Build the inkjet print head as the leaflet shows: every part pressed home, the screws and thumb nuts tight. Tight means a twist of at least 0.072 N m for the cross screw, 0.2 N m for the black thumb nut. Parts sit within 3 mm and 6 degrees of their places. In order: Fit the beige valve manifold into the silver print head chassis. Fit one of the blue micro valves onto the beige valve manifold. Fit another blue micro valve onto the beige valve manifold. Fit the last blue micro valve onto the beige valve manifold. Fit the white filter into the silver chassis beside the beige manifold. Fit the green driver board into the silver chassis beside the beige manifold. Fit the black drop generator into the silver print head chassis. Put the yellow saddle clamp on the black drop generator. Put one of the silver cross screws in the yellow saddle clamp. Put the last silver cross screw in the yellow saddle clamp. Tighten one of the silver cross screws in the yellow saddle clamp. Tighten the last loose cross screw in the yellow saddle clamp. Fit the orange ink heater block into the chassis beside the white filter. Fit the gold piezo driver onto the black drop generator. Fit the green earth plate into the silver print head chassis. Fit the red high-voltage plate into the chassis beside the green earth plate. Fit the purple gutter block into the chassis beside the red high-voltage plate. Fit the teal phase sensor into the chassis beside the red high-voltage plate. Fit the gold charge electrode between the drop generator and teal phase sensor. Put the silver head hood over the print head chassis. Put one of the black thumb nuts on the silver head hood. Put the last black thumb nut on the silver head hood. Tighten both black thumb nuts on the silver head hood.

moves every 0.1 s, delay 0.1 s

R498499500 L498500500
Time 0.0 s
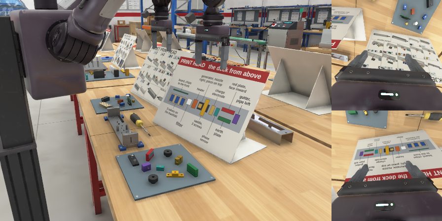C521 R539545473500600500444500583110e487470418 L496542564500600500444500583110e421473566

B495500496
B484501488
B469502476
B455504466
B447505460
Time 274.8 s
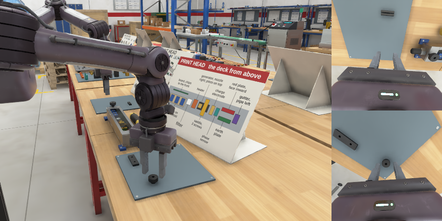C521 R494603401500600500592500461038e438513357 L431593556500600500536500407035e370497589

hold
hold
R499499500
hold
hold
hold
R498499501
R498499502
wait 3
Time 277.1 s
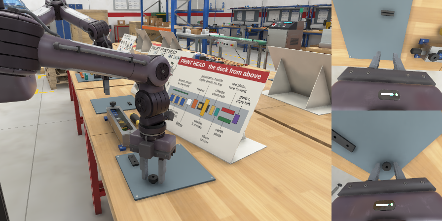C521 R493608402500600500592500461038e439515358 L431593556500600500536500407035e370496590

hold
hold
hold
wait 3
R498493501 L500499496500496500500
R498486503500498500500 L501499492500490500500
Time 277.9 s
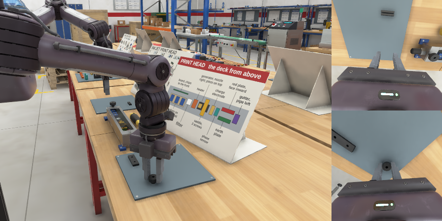C521 R493608402500600500592500461024e439515358 L431593556501600500536500407035e370496590

R495480509500491500500 L503499489500480500500
R492478518500483500500 L505498487500471500500
R488477528500477500500 L506497483500462500500
R485477536500473500500 L507497479500457500500e519499492
R482480539500472500500 L507496478500454500500e519499492
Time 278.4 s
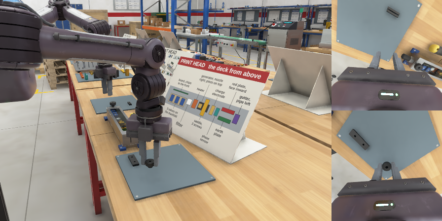C521 R490598409500600500599500483024e440512359 L434592549500600500572500431035e376497588

R481483540500472500500 L508494479500453500500e519499491
R480485542500472500500e517481522 L508495479500453500500e519500491
R480487544500472500500 L507496478500453499500e519501491
R482490544500472500500 L507496478500453499500e520501489
R482493542500471501500e517479532 L507497478500453500500e519494486
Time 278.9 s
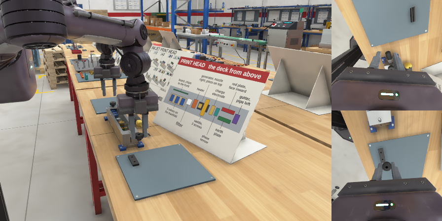C521 R481589432501600500593499536024e447504368 L439590537500600501599500512035e386496583

R483497540500472501500e515480533 L507497479499453500500e518494486
R485499537501473500500e514486532 L507497480499452500500e517500488
R487503529501477500500 L507499482500454500500e516498487
R490506519500482500500 L505500485500457500500e514497487
R494507511500489500500 L504501488500464500500e510500492
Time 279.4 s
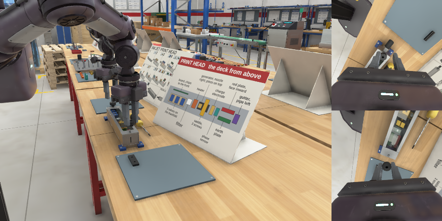C521 R473588452500600500563500577024e455496384 L443589526499600501553500585035e395494576

R497507506501495500500 L502503492500473500500
R498505502501498500500 L500503495500483500500
R498503501 L499502497499490500500
L499502498499495500500
R498500500 L499502500500498500500
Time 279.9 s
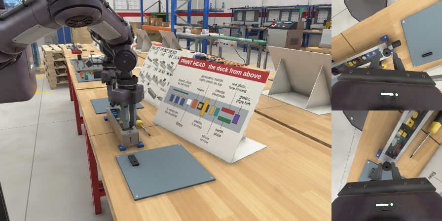C521 R471592455500600500554500584024e456496388 L444590522499600500510500599035e399496574

L499501500
hold
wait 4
L499499501
hold
L498500501
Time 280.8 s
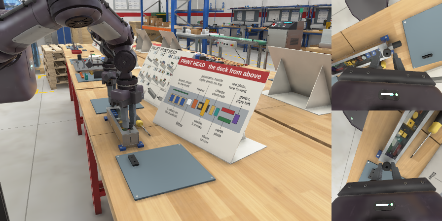C521 R471592455500600500554500584024e457496388 L444591522499600500509500600035e399496574

hold
hold
L499499500
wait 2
R499502500
R499505501
R499505501
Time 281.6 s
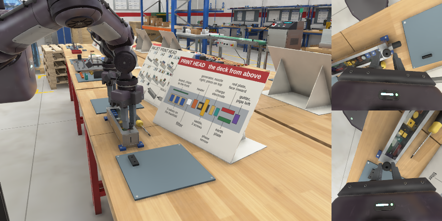C521 R471593455500600500554500584024e457497388 L444591522499600500509500600035e399496574

R499504500
R499504500
R499504500
hold
hold
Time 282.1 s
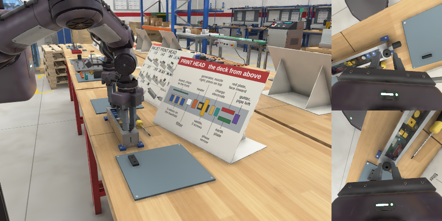C521 R471595456500600500554500584024e457497388 L444591522499600500509500600035e399496574

hold
hold
R499500500500500500500
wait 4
L499502500
L499505500500500499500
L499507500
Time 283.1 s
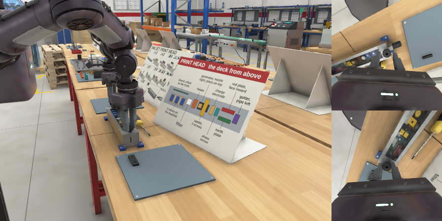C521 R471595455500600500554500584024e457498388 L444592522499600500509500600035e399496574

L499507500
L499506500
L499504500
L499502500
hold
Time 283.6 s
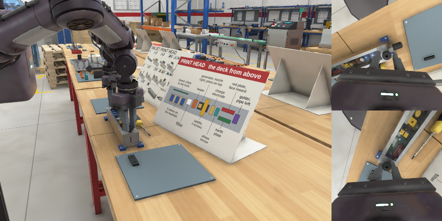C521 R471595455500600500554500584024e457498388 L444595522500600500509500600035e400498574

L499500500
L499500500500500500464
hold
hold
hold
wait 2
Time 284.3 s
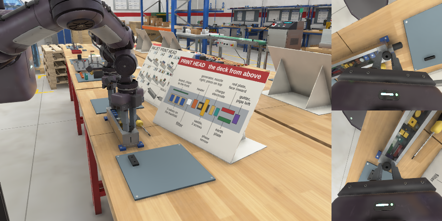C521 R471595455500600500554500584024e457498388 L444595522500600500509500600025e400498574

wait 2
R499501501500524500500 L499499500500524500500
R499501501500549500500 L498499500500549500500e500490495
R499501500500558500500 L499499500500558500500
R499501500500558500500e502506500 L499499500500558500500e501488493
R499501500500558500500 L499499500500558500500
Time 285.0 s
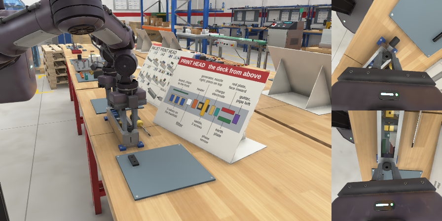C521 R471595456500600500591500541024e458500388 L444595522500600500562500578024e400495573

R499501500500558500500 L499500501500558500500e501488492
R499501499500559500500e500499502 L499500501500558500500
R499501499500559500500 L499500501500558500500
R499500499500559500500e501503500 L500500501500558500500e501489491
R499500499500558500500e501502500 L500500501500558500500
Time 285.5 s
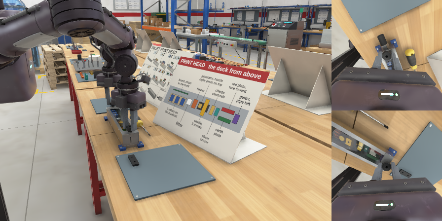C521 R471595456500600500578500438024e458502387 L445595522500600500598500480024e399489569

R499500499500558500500e500497502 L500500501500558500500e501497497
R499500499500558500500 L499500501500558500500
R499500499500558500500e501505499 L500500501500558500500e501501500
R499500499500558500500e501502500 L500500501500558499500
R499500499500558500500e500497502 L499500500500558499500e501503501
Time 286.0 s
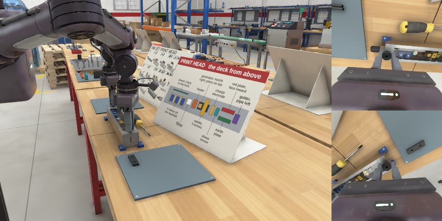C521 R472595455500600500480500402024e458502386 L445595522500600500526500404024e399486567

R499500499500558500500 L499500500500558500500
R499500500500558500500e501504500 L499499500500558500500e501501500
R498500500500558500500e501499502 L499499500500558500500e501502501
R498501500500558500500e500496503 L499499500500559500500e501502501
R498501500500557500500 L499499500500559500500e501501500
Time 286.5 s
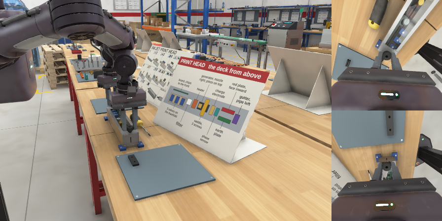C521 R471595455500600500403500474024e458502386 L445595522500600500426500433024e399486567

R498500500500557500500e502504501 L499499499500558500500e501501500
R498500500500558500500e501498503 L498499499500558500500e501501500
R498500500500558500500e501497503 L498499499500558500500
R498500500500554500514 L498499499500554500515
R499500500500534500510 L498499499500534500510
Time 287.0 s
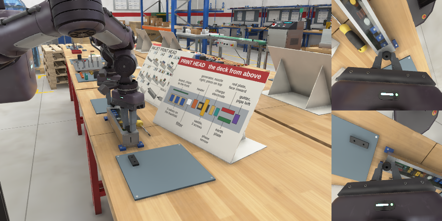C521 R471595455500600500432500573024e458501387 L445595522500600500407500536024e399485566

R499500500500512500500 L498499499500512500500
L498499499500502500500
hold
L499500501
hold
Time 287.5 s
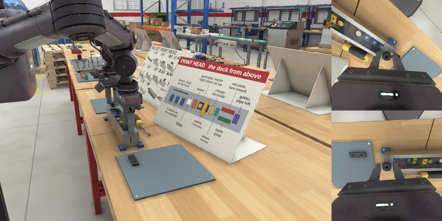C521 R471595455500600500457500590034e458503387 L444595521500600500422500562034e399483565

hold
hold
R499499500500477500500e500496503 L499500500500477500500
R499499501500454500500 L499500500500455500500
R499499501500446500500e499492502 L499499501499447500500
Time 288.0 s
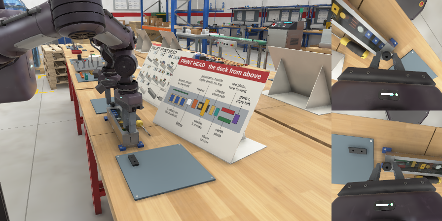C521 R471595455500600500437500578034e458502387 L445595521500600500409500542034e399484565

R499498500500446500500 L499499501499447500500
R499498500500446500500 L499500500500447500500
R499499500500446500500e499492504 L499500500501447500500e503510504
R499500500500446500500 L499499500501446500500
R499499500500445500500 L499499499500446499500
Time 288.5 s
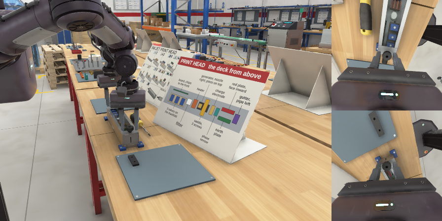C521 R471595455500600500401500486034e457498388 L445595522500600500416500446034e400491570

R499499500500445500500e499492505 L498500500500447500500
R499500501500446500500 L498500501500447500500
R498500500500446500500 L499500500500446500500e502509503
R499499500501446500500e501502500 L499500500500447500500
R499499500501446500500 L499499500501447500500
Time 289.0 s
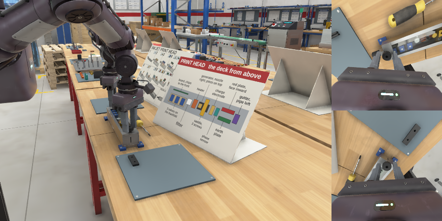C521 R471595456500600500461499408034e457494390 L445595522500600500502500400034e400497573

R499500499500446499500e501502501 L499499499500447500500
R499499500500445499500 L499499500500446500500e501507502
R498499500500446500500e501499502 L498500501500446500500e501498498
R498499500500446500500 L498500500500447500500
R499500500500446500500e502505501 L499499499500447500500e502503499
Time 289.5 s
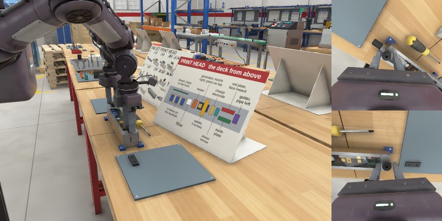C521 R471595456500600500559500419034e456494389 L445595522500600500586500449034e400499575

R500499500500445500500 L499499500501446500500e502497497
R499499500500446500500 L500500500501447500500
R499499500500446500500e501502501 L499500500500447500500e502503500
R498500499500445500500 L498500500500446500500e500497499
R499499499500445500500 L499499500500446500500
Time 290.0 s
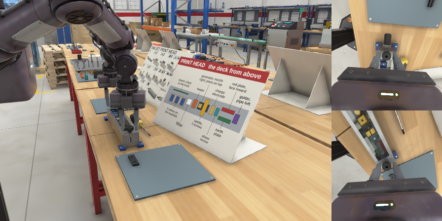C521 R471595455500600500600500509034e457495390 L445596522500600501589500546034e400500574

R499499500500446500500e502504500 L499499500500447500500e501503501
R499500500500446500500 L498499500500447500500e500497499
R499500500500450500465 L499499500500450500465
R499499500500469500500 L498499500500469500500
R499499500500489500500 L498500501500489500500e501500499
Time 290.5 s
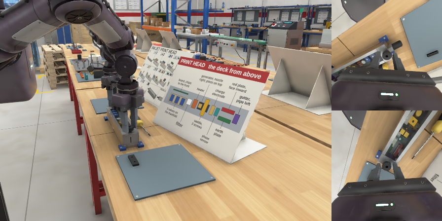C521 R471595455500600500549500587034e456494389 L445595522499600500514500599034e400500574

hold
hold
hold
R499499500500504500500 L499499500500504500500
R498499500500523500500 L499499500500523500500
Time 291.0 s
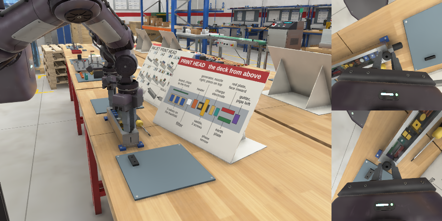C521 R471595455500600500546500589025e456494390 L444595522499600500510500599024e400500574

R498499500500544500500 L499499500500544499500
R498499500500553500500 L499499500500553500500e500490496
R499499500500554500500 L499499500500554500500
R499499501500554500500 L499500500500555500500e501489494
R499500501500555500500 L499500500500555500500
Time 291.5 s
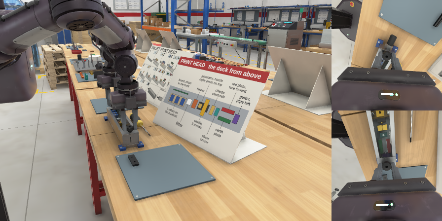C521 R471595455500600500597500524025e457498388 L445595522499600501582500558024e400496573

R499500501500555500500e502506501 L499500500500554500500e500489494
R499499501500555500500 L499499500500554500500
R499499501500555500500 L499500500500555500500
R499499501500554500500e502506501 L499500500500555500500e501489493
R499499501500554500500e500495502 L499500500500555500500
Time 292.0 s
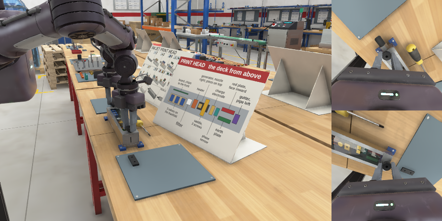C521 R471595455500600500570500428025e458502387 L445595522500600501591500459024e400491570

R499499500500555500500 L499500500500554500500
R499499500500555500500e501502501 L499500500500554500500
R499499500500554500500 L499500500500555500500e501498498
R499499500500554500500e500497503 L499500500500555500500
R499499500500555500500 L499500500500554500500e501503501
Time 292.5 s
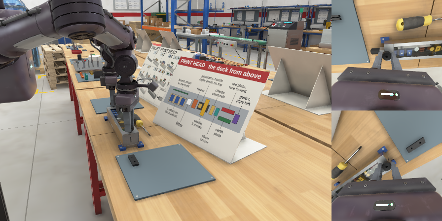C521 R471595455500600500475500403025e458502387 L445595522501600500511500401024e399485567

R499499500500555500500 L499500500500554500500
R499499499500555500500e502504500 L499500501500554500500e501504502
R499499499500555500500e500495503 L499500501500555500500
R499499499500554500500 L499500501500555500500e502503501
R499499499500554500500e501503502 L499500501500554500500
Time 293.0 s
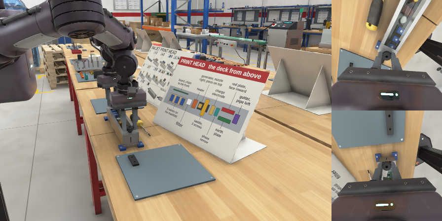C521 R471595455500600500404500473025e458502387 L445595521501600499420500440024e399485567

R499499499499555500500e501502502 L499500501500554500500e501502500
R499499499500555500500e500496504 L499500501501555500500e502503500
R499499499500555500500 L499500501500555500500
R499499499499555500500e502503502 L499500501500554500500
R499499499500551501515 L499499501501550500515
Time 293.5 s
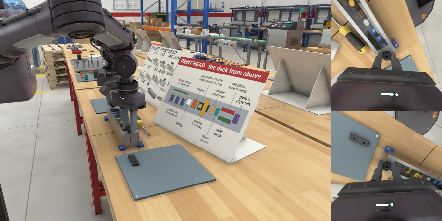C521 R471595455500600500428500569025e458502387 L445595521500600499407500538024e399485567

R499499500500531500510 L499499501501532500510
R499499500500511500500
L499499501500502500500
L499499500
hold
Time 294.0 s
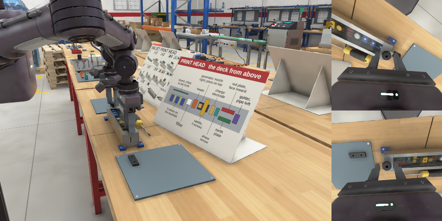C521 R471595455500600501460499592035e458504386 L445595522499600499429500570039e399482564

hold
hold
R498500500499477500500e501495504 L499500500500477499500
R498500500499454500500 L499500500500454499500
R499499501500447500500e500494504 L498500501500447500500
R499499500500447500500 L499499501500446500500
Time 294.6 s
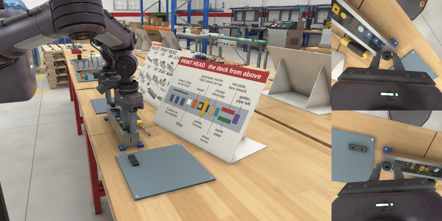C521 R471596455500600500431500573035e458502387 L445595521500600499409500542034e399485566

R498499500500446500500e499492504 L499500500500446500500e503511505
R498499500500446500500 L498500499500446500500
R499498500500446500500 L498499500500446500500
R499499501500446500500e499491504 L499500500500447500500
R499499500500446500500 L499500500500447500500
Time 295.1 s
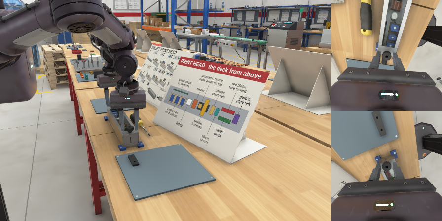C521 R471595455499600500402499479035e458499388 L445595522500600500417500444034e399491570

R499499500500447500500 L499499500500446500500e502509504
R499499500500447500500 L499499500500446500500
R498499499500446500500e500499500 L499499500500447500500
R498499500501446500500 L498500500500446500500
R499500501501446500500 L499499500501446500500e502509503
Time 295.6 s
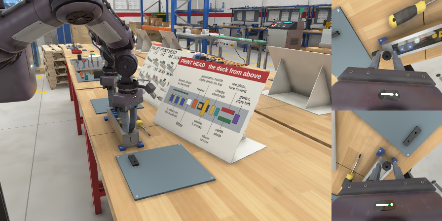C521 R471595455500600499467499406035e457495389 L445596522500600500503500400034e400497573

R499500500500446499500e501499503 L499500500500446500500
R499499500500446499500e502504501 L499500500500446500500e502506501
R499499500500446500500 L498500500500446500500e501499498
R500499500500446500500 L498499500501447500500
R499499500500447500500e502503501 L498499500500447500500e502503500
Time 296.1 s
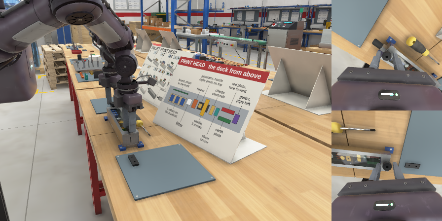C521 R471595456500600500563500423035e457495389 L445596522500600500587500451034e400500575

R499500500500447500500 L499500500500446500500e502497497
R499500499500446500500 L500500499500446500500
R499500499500446500500e501502501 L499499499500446500500e502503500
R498500500500446500500 L499499500500446500500e501497498
R498500500500446500500 L499499500500446500500
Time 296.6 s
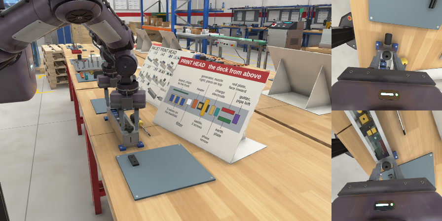C521 R471595455500600500599500513035e457495389 L445596522500600500587500549034e400500575

R499499500500446500500e502504500 L498499500500446500500e501504501
R499499500500450500465 L498500501500450500465e501497498
R499499499500469500500 L499500500500469500500
L499500500500489500500
hold
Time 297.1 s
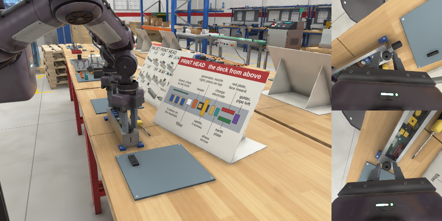C521 R471596455500600500553500585035e457495389 L444596522499600500518500598034e400499574

R498499500500500500500 L499499500
hold
R498499500500504500500 L499499500500504500500
R498499500500523500500 L499499500500523500500e501495497
R498499500500543500500 L499499500500543500500
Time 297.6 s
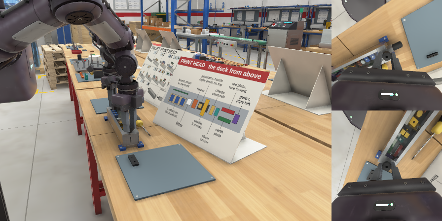C521 R471596455500600500554500584024e457495389 L444596522499600500519500598024e400500574

R498499500500552500500 L499499500500552500500e500489495
R498499500500554500500 L499499500500554500500
R498499500500554500500 L499499500500554500500
R499499500500554500500 L499499500500554500500e501489493
R499499500500554500500 L499499500500554500500
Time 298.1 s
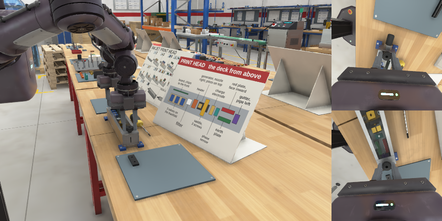C521 R471596455500600500600500508024e458500387 L445596522500600501590500544024e400495572

R499499500500554500500 L499499500500554500500e500489493
R499499500500554500500e502505501 L499499500500554500500
R499499500500554500500e501499504 L499499500500554500500
R499499500500554500500e500495504 L499499500500554500500
R499499500500554500500 L499499500500553500500e501495495
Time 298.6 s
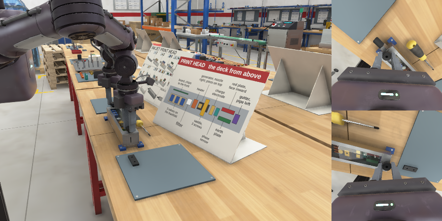C521 R471596455500600500558500419024e458502387 L445596522500600501584500446024e400488568

R499499500500554500500 L499499500500553500500e501500498
R499499500500554500500e501500502 L499499500500554500500
R499499500500554500500e500496503 L499499500500554500500e501501500
R499499500500554500500 L499499500500554500500
R499498500500554500500 L499499500500554500500e501503501
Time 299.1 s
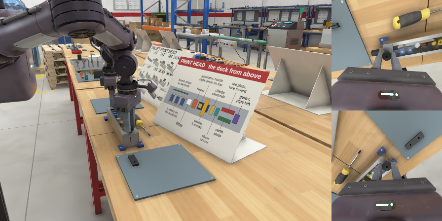C521 R471596455500600500461500408024e458501387 L445596522501600500498500400024e399486567

R499498500500554500500e501499502 L499499500500554500500
R499498500500554500500e500494503 L499499500500554500500e502501499
R499498500500554500500 L499499500500553500500e502503500
R499498500500554500500 L499499500500553500500
R499498500500554500500e500497503 L499499500500554500500e502502499
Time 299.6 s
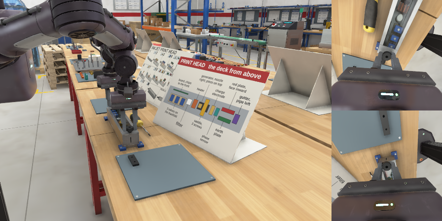C521 R471596455500600500401500486024e458502387 L445596521500600499414500449024e399486567

R499499500500554500500e500494504 L499499501500554500500
R498499500500554500500 L499499501500554500500e502504501
R499499500500554500500 L499499501500554500500
R499499500500550500515 L499499500500550500514
R499499500500531500510e501502501 L499499500500532500510
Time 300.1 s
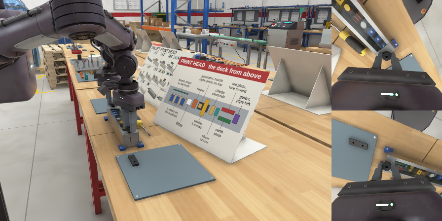C521 R471596455500600500436500577024e458503387 L445596521500600499412500547024e399486567

R499499500500511500500
hold
hold
hold
hold
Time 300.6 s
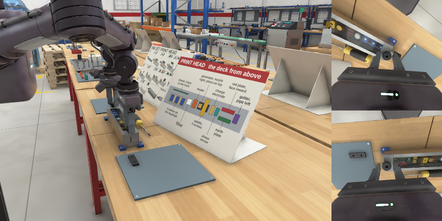C521 R471596455500600500460500592035e458503387 L445596521499600499428500570034e399484565

hold
R498499500500476500500 L498499500500476500500
R498500500500452500500 L498499500501452500500
R499500500500444500500e500494504 L499500501501444500500
R499499500500443500500 L499500501500443500500
R499498500500442500500e499491504 L498500501500442499500
